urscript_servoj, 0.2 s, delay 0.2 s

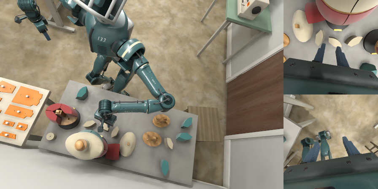R joints 102 85 -82 138 -75 102 -116, 280 -310 994, 0 0 -100, -16 -99 0, 68. L joints 91 81 -90 124 78 -88 62, 394 367 927, 19 13 -97, 33 -94 -6, 32. Torso joints 346. Base. Camera 441 520 1835, -35 -14 -93, -68 72 15
servoj([1.7786, 1.4851, -1.4354, 2.4061, -1.3023, 1.7830, -2.0254]) # right
rq_move(97) # right
servoj([1.5927, 1.4057, -1.5662, 2.1585, 1.3609, -1.5348, 1.0856]) # left
rq_move(181) # left
set_torso([0.346])
set_base([0.000, 0.000, 0.0000])

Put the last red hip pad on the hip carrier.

servoj([1.3936, 1.5916, -1.7048, 2.2721, 0.7423, -1.2399, 1.2505]) # left
rq_move(57) # left
set_base([0.000, 0.000, -0.0001])
